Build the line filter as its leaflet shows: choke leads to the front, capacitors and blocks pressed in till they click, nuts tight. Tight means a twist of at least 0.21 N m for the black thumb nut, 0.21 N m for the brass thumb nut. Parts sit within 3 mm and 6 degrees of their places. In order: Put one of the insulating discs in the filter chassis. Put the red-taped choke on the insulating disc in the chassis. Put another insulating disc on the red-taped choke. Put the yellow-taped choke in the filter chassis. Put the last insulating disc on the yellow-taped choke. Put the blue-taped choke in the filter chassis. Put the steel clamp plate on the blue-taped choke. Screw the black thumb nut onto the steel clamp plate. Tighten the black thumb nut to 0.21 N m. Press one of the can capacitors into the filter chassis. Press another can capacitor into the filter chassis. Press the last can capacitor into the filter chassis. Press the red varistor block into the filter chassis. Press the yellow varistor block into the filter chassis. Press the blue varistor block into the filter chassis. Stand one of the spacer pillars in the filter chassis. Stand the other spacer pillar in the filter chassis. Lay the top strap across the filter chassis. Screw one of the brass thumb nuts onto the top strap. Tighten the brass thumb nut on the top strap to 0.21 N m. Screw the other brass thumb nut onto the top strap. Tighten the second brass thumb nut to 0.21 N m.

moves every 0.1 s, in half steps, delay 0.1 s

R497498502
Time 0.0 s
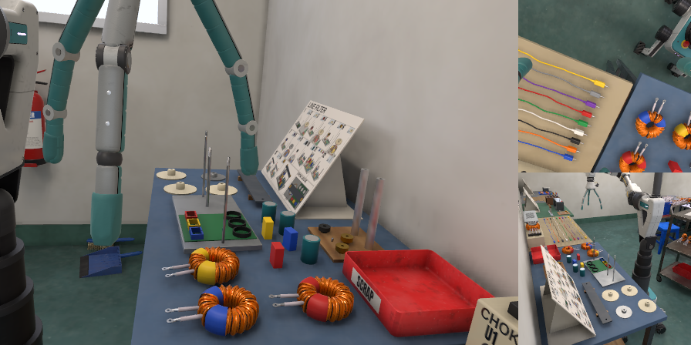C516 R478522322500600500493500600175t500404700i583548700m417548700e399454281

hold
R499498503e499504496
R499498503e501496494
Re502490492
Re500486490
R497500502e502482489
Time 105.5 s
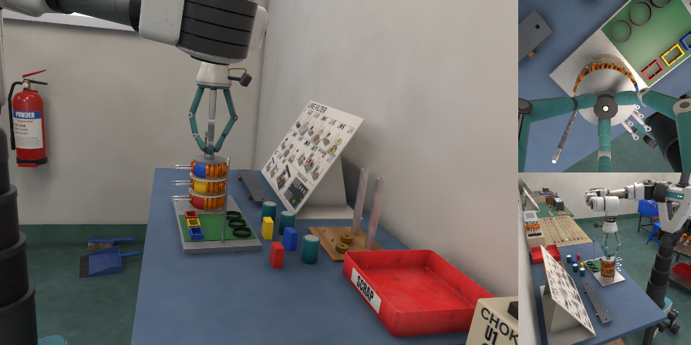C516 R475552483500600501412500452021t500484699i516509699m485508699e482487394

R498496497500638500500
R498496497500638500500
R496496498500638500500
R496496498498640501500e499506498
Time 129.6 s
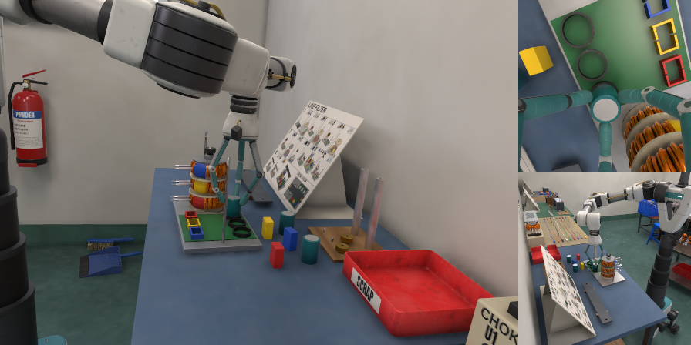C516 R492576466498600502418497557036t500477699i520513700m478513700e476497378

R564440477501446497500t500484500i513507499m487507499
R587448474501428497500t500483500i515508500m485508500
R603466477499416498500m491505500
R611486481498414497500
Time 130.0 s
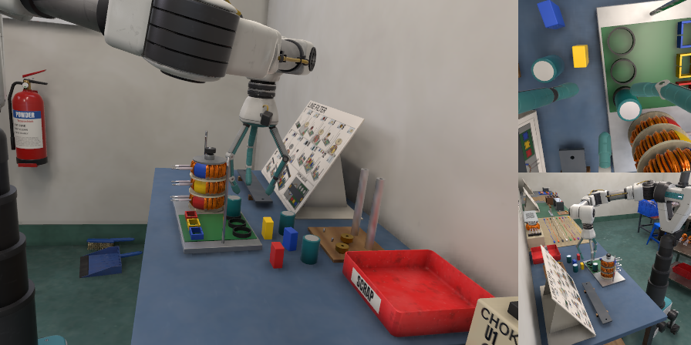C516 R501568463499600502406498535068t500460699i534520699m465521699e476493377

R602514483499418496500
R586536484499428496500
R557550487499448496500
R530550494501470497500
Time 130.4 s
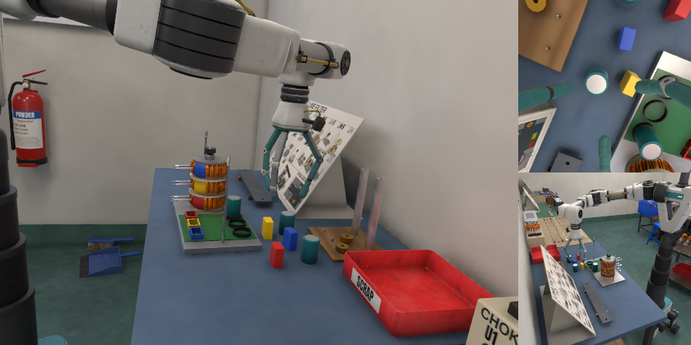C516 R520570459499600501401499485078t500455699i540523700m461523699e478492380

R510534498501486497500
hold
hold
hold
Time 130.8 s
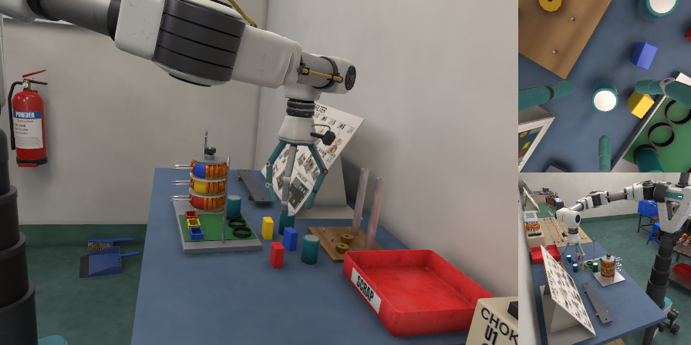C516 R523575458500600501403500475078t500455699i540523700m461523699e478494382

hold
R496512501t500505500i495497500m505497500
R494526499t500511500i490494500m510494500
R494536499t500512500i490494500m510494500
R497534499t500512500i489494500m510494500
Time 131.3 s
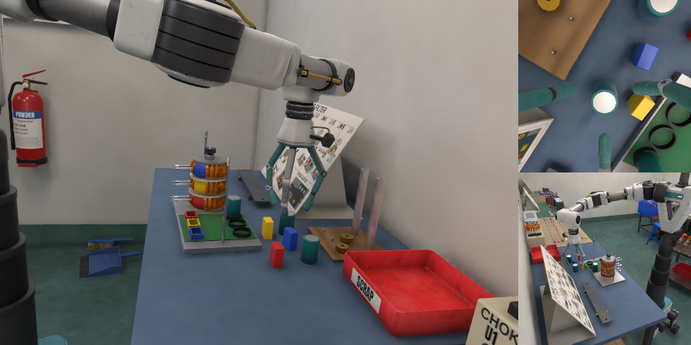C516 R523577458500600501403500475067t500460699i535520700m465520699e477495382

R496522501t500512500i489494500m510494500
Rt500511500i489494500m510494500
Rt500511500i489494500m510494500
Rt500501500i498498499m502499500
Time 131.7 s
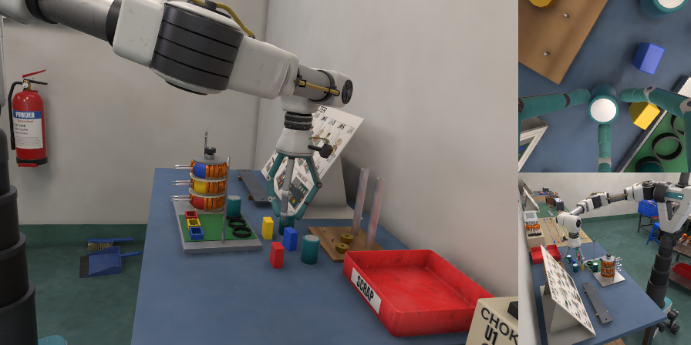C516 R523582458500600501403500475036t500476699i521512700m479512699e477497382

Rt500511496i485491494m515492495
R498496501t500521492i473484488m527485488
R498482501t500527489i467481484m533481484
R497462502t500525491
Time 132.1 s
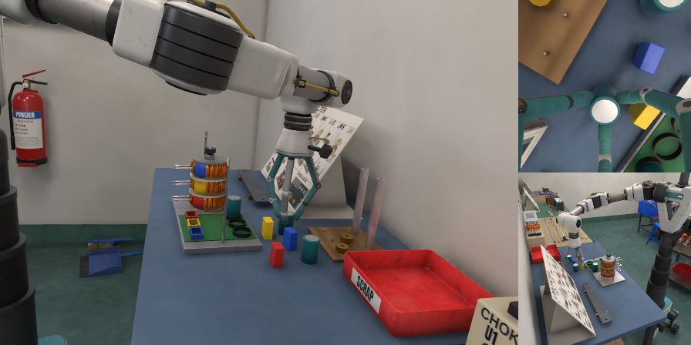C516 R523582458500600501403500475029t500480698i518510699m481511699e477497382

R490434502500498500500i466481484m532480485
R476418500500492500500t500523492
R447414498500482500500
R417424497498468501500
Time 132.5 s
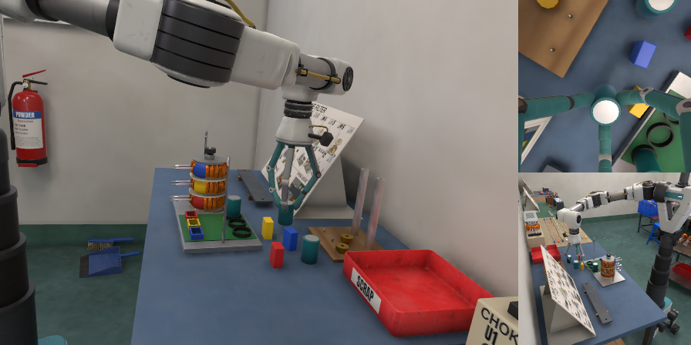C516 R521574458500600501403500474028t500481698i518511699m482511699e477494380

R392454492498450501500
R383484489498434501500e483488451
R390518486498434501500
R409540488500444500500
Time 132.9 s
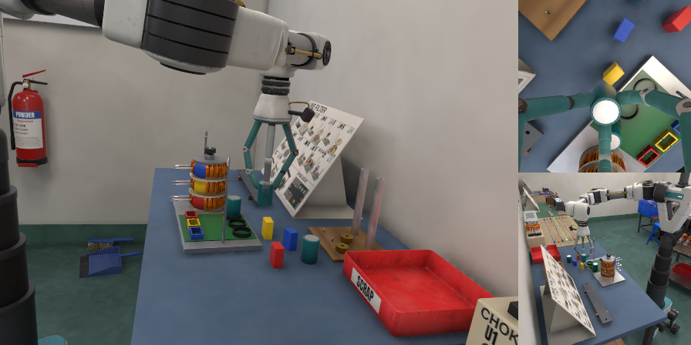C516 R507565457500600501413501451028t500481698i518511699m481511699e476490374

R441548492501464502500
R468542496
R487526499
hold
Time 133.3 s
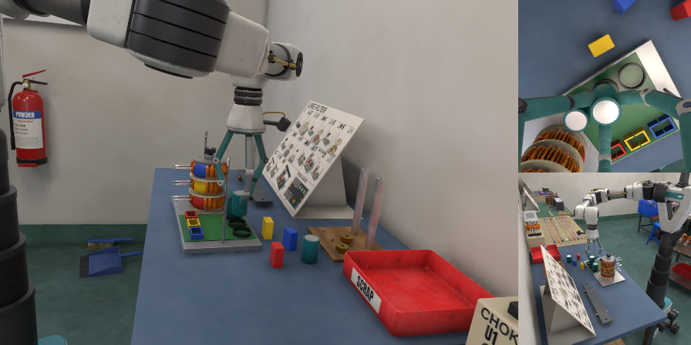C516 R495571455500600501427501431028t500481698i518511699m481511699e473492369

hold
hold
hold
R497500502497500502500
R499502503495500506500i466482484m533481484
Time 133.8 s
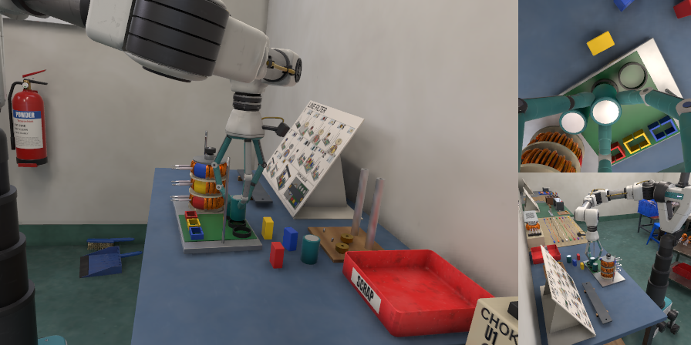C516 R495574455499600501428500430028t500481698i518511699m481511699e473492369

R499506503495500506500
R501508502
R498510501
R497512499
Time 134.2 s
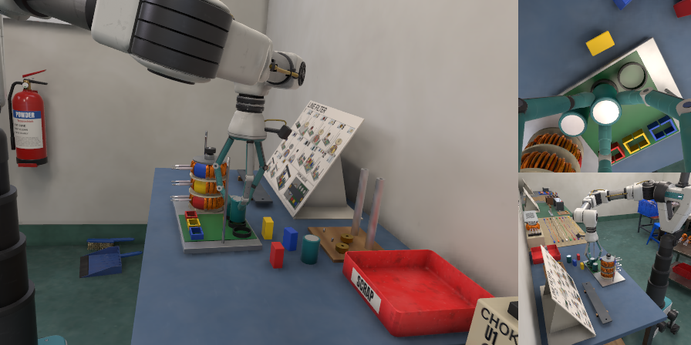C516 R495575455496600498428496431028t500481698i518511699m481511699e474493372

R497512499
R500512500
R500512500
R497512499
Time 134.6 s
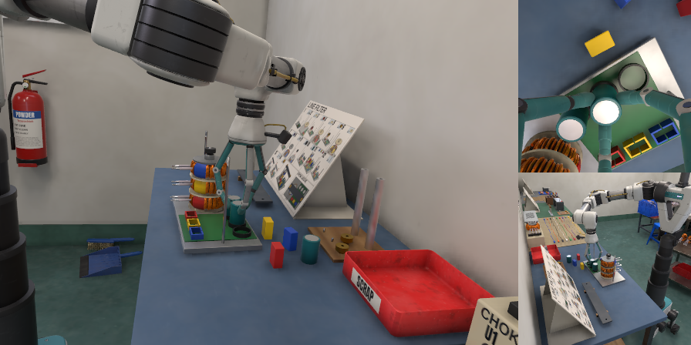C516 R495578455496600498428496431028t500481698i518511699m481511699e474494372

R497510499
hold
hold
R498498501
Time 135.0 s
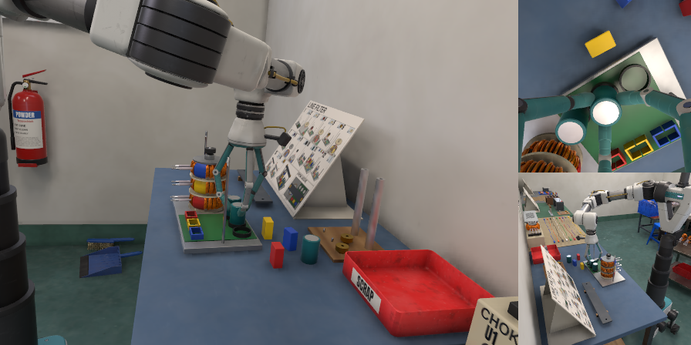C516 R495579455496600499428496430028t500481698i517511699m481511699e474495372

Rt500522493
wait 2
Rm534481484
hold
R499498498t500516495i474486490m527485489
Rt500506498i491495497m509495497
R497496499t500499500i501500500m499500500
R497496499t500499500i501501500m499501500
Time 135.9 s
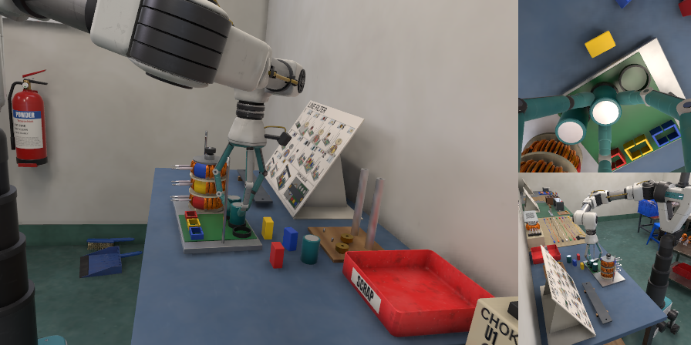C516 R495578455496600498428496430031t500480698i518512699m480512699e474494372

R497494499t500499500i501501500m499501500
R497482499t500498500i502501500m499501500
R501468497t500494500i505503500m496503500
R512448489500498500500t500486501i511505500m491505500
R530438477t500483501i514507500m487507500
